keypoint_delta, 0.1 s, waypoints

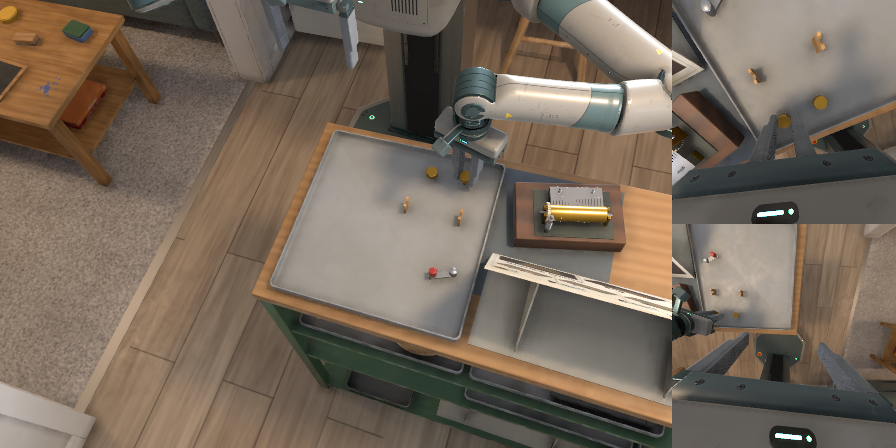R -141 769 764, 0 100 0, -90 0 43, 128. L 124 1066 665, 0 100 0, -80 0 60, 24. Camera 1955, -12 87 47, 99 14 0

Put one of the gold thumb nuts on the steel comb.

R500500500 L508482497501500490497500510
